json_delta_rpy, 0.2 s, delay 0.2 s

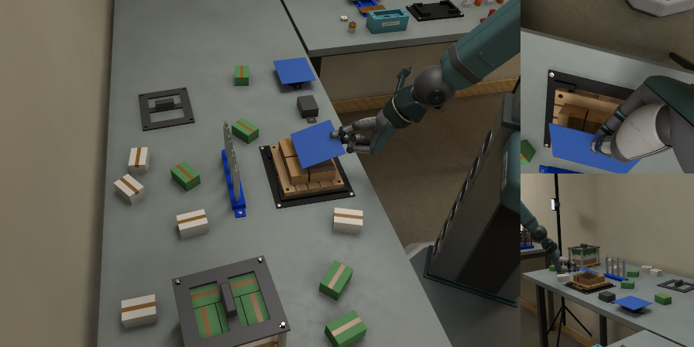R 135 -466 100, 9 -95 -30, 7 31 -95, 0, tips 15 41 125, 17 53 126, 7 45 63. Base. Camera 888 -333 769, -64 -27 -72, -38 92 -1

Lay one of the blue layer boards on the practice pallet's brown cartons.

{"arm": {"position": {"x": 2.0, "y": -2.2, "z": -11.0}}}
